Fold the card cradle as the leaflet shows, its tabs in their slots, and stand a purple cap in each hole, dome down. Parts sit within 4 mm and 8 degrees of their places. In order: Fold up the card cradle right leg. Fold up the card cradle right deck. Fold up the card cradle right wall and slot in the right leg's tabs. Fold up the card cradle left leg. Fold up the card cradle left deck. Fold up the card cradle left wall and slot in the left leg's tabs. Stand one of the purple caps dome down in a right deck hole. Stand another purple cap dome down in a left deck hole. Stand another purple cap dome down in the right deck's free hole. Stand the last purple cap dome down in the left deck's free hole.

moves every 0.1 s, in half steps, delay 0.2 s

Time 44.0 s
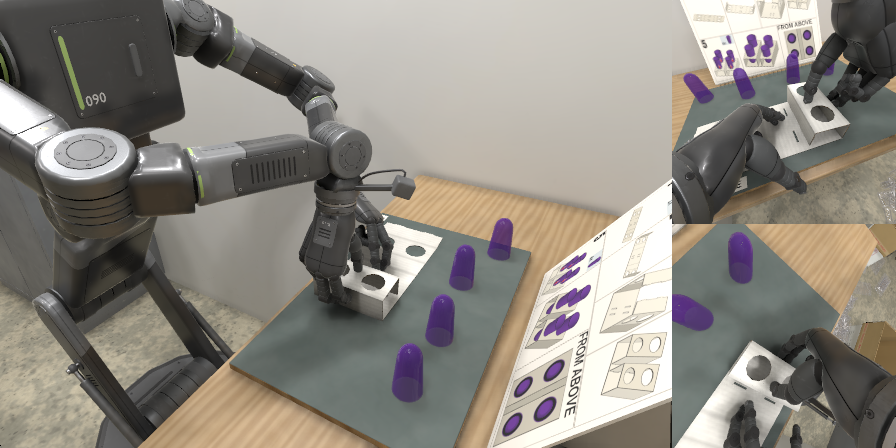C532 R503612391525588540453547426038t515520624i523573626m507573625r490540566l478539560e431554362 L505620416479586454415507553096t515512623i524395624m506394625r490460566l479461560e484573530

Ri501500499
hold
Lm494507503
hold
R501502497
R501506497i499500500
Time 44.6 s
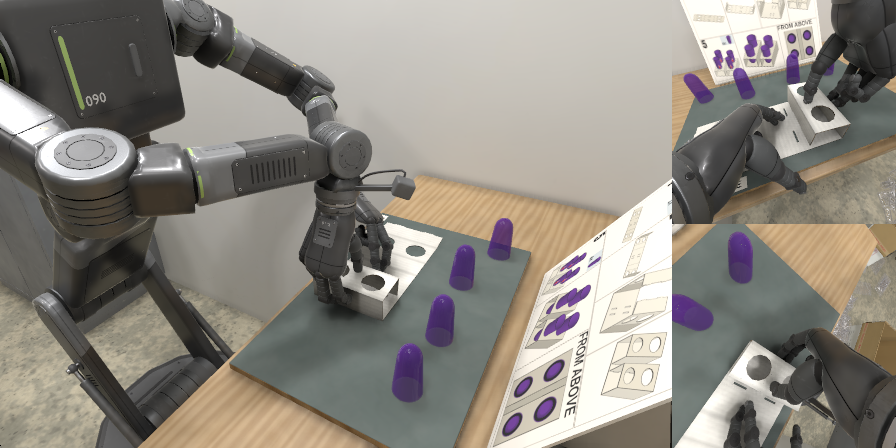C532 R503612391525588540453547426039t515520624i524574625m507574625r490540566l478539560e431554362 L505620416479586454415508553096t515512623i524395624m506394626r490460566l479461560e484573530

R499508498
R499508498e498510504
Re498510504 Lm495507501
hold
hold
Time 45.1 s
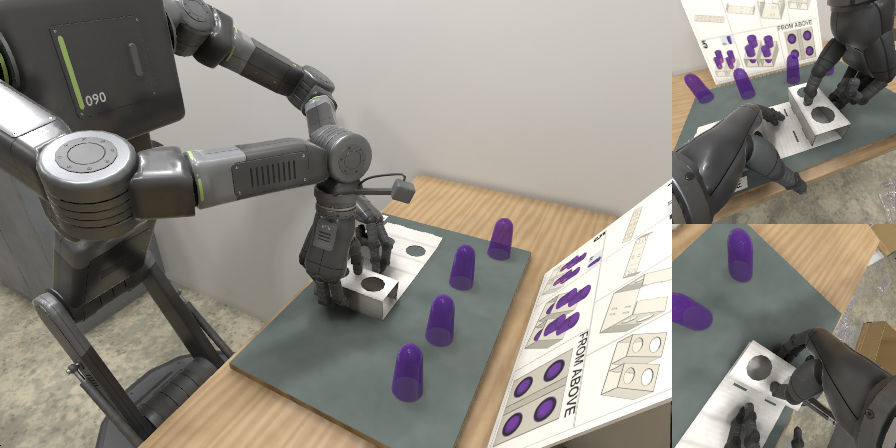C532 R503613391525588540453547426039t515519624i523574625m507574625r490540566l478539560e430555363 L505620416479586454415508553096t515512623i524395624m506394626r490460566l479461560e484573530

R499502498
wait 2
R493458497497490495500t500494500i500506500m500506500
R486420497493480490500t500487500i500512500m500512500 L495512503
R490418510490464482500t500482500i500516500m500516500 L504472512506496513500
R493450529488454479500t500482500i500517500m500517500 L516428520508488519500
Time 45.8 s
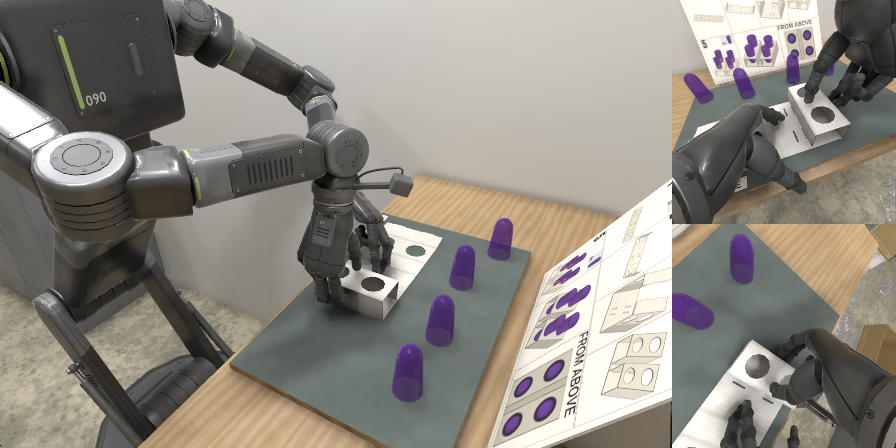C532 R502606391526588540460547422051t515514624i523580625m507580625r490540566l478539560e429552359 L505620416479586454415507553096t515512623i524395624m506393625r490460566l479461560e484573530

R499472544486446476500t500484499i500517500m500517500 L528406527505474528500m498503501
R500476549485446474500t500486498m500516500 L532420532506462537500m503495499
R500482549486444473500 L533440533505456543500m504494499
R501484548486446473500i500504499 L535454529504454541500m504495499e514472503
R504486548486446473500 L535464529506454540500m502498499
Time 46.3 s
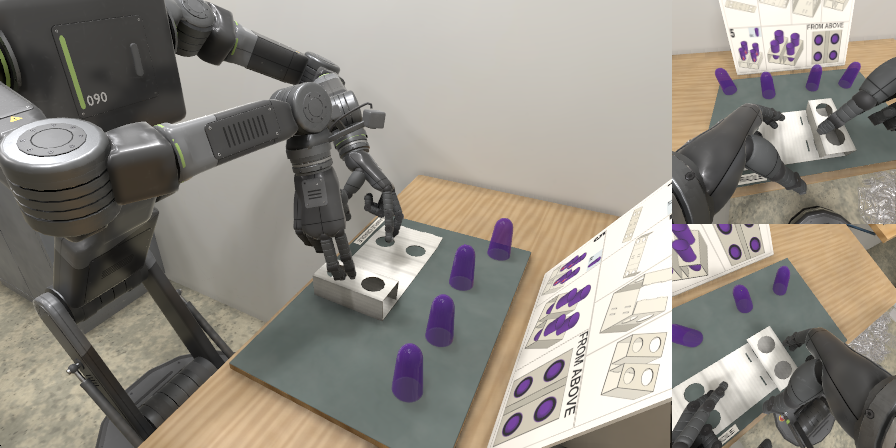C532 R502597402525588541508540409096t515489623i523602625m507605626r490540566l478539560e427548354 L512604424468581451407482531096t515512623i524395624m504396626r490460566l479461560e488563534

R506488554486446473500 L537470533507456541500
R510492561485446474500 L538476534508456543500
R517498566485446474500 L540480533509458545500
R527506581485446474500 L543486534509460545500
R538516590485448474500 L544490535510462546500
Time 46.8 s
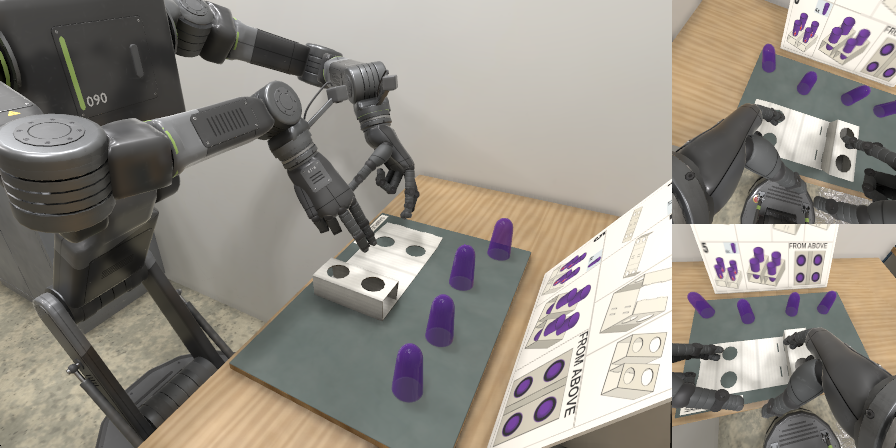C532 R504595417525587542557521421096t515488623i524605624m507607625r490540566l478539560e428546355 L523598433461571441415447493096t515512623i524395624m506394625r490460566l479461560e490559533

R547538599487452477500 L545496537510464546500
R549560592489460481500e523556572 L549502539510464549500
R538576569494476487500e503590568 L551510538510464549500
R523576540e490592556 L547518536510466546500
R509552516501500497500e489558534 L533538531508476533500
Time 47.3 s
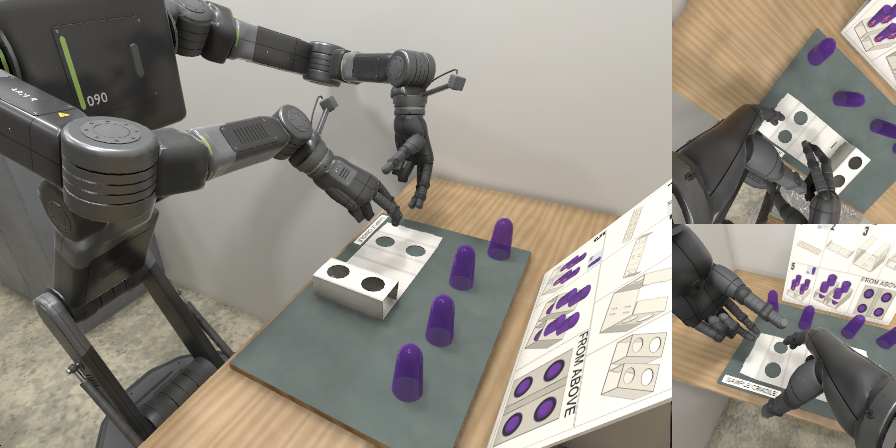C532 R514607439525588542585501447096t515488623i524605624m507607625r490540566l478539560e434556369 L535598443454558432452420465096t515512623i524395624m506394625r490460566l479461560e493557528

L521554524505486518500
L507544514503494508500
hold
L497500499
hold
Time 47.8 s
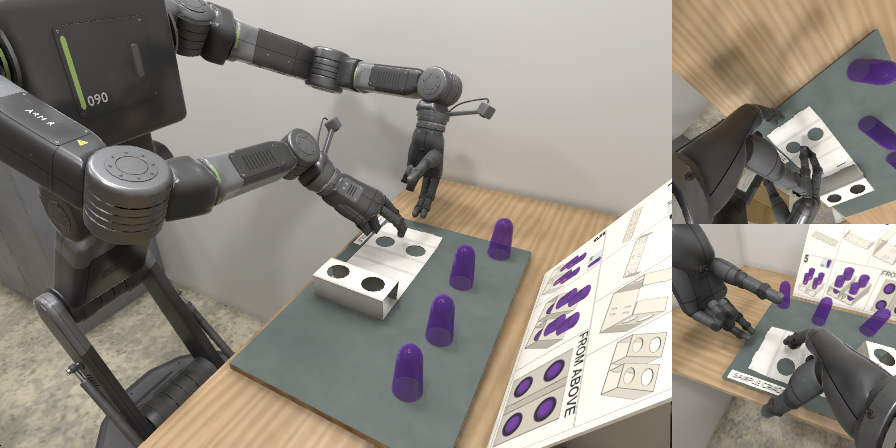C532 R516613441526587542585501447096t515488623i524605624m507607625r490540566l478539560e432563373 L540608448453552429471415457096t515512623i524395624m506394625r490460566l479461560e494560524

hold
hold
hold
R494498499 L498496497
L497496495
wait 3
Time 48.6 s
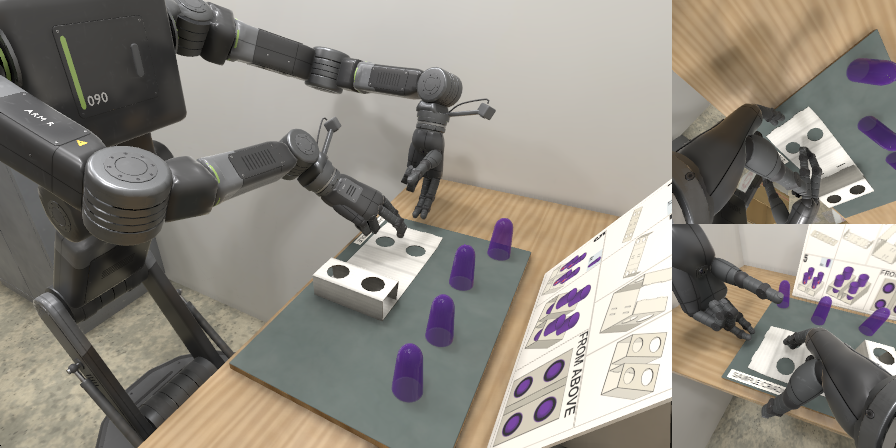C532 R515613441526587542585501447096t515488623i524605624m507607625r490540566l478539560e432564373 L540608448453552429471415456096t515512623i524395624m506394625r490460566l479461560e494560524

hold
hold
R497496499
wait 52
R499514498 L494512495
R498530497 L493524490
R496534498 L491526487
R496524498 L491516487
R497512499 L487506485
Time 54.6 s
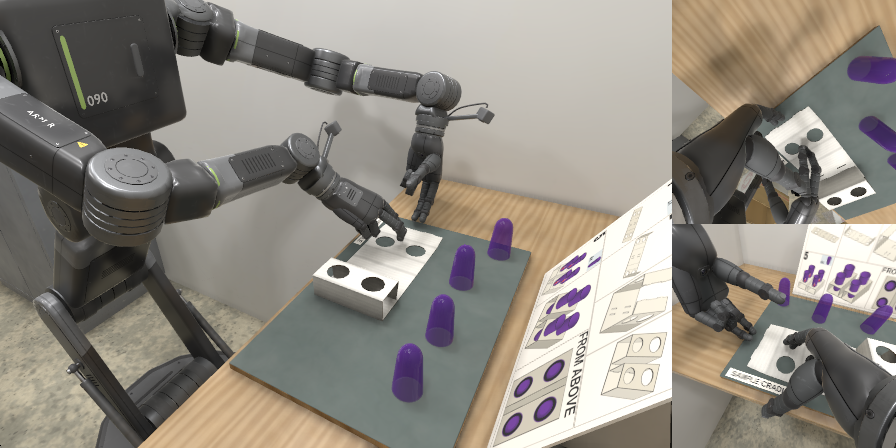C532 R515617441525587542585501447096t515488623i524605624m507607625r490540566l478539560e431566374 L539611447453552429471415457096t515512623i524395624m506394625r490460566l479461560e494561523

R496508501500500500500 L486500480
Rm498499500 L486498480i500499500
L490498482
Rm498498501 L490498485
R497506499m498498501 L492494488
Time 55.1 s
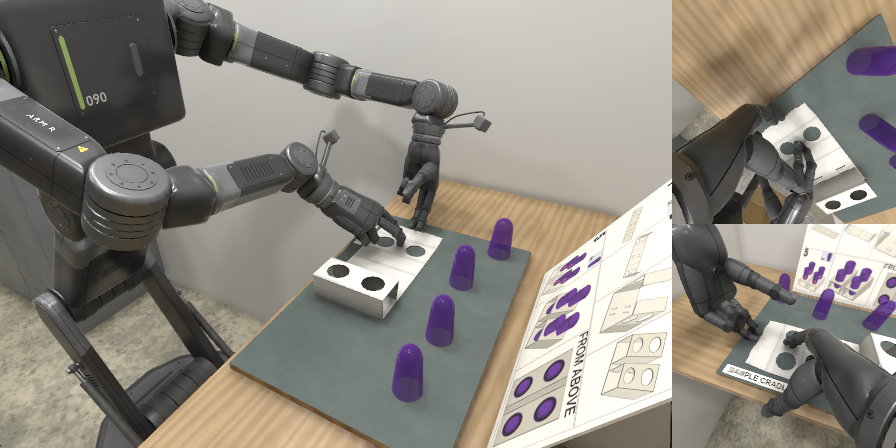C532 R515619441527587541585499447096t515488623i524605624m507607624r490540566l478539560e431566374 L537612443454553429470415456096t515512623i524394624m506392624r490460566l479461560e494562521

Rm498498502 L492492491m501504502
L494490492m501506502
L494486495m501508503
L497484495m501510503
Lm501512503
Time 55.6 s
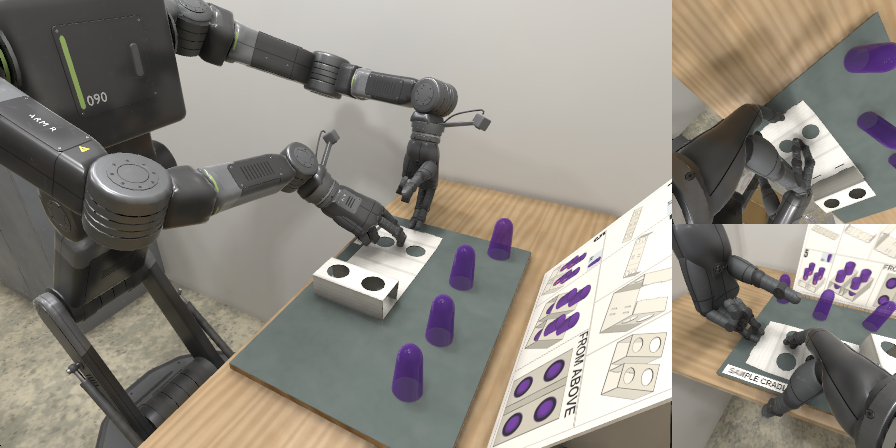C532 R515619441527587541585498447096t515488623i524605624m507607625r490540566l478539560e431567374 L537611443454554430470416455096t515512623i524395624m506387624r490460566l479461560e494562521

Rm497498501 Lm500512502
L495496493m500513502
hold
Lm500513502
hold
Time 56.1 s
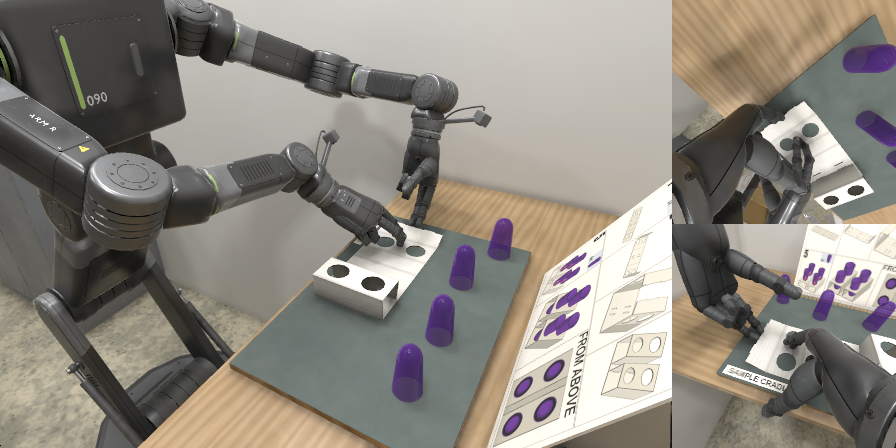C532 R515619441528587541585498447096t515488623i524605624m506607625r490540566l478539560e431566374 L537609443454554430470416455096t515512623i524395624m506390625r490460566l479461560e494561521

Lm500513502
hold
Lm501513502
Rm498497501 Lm500501500
Lm500492499
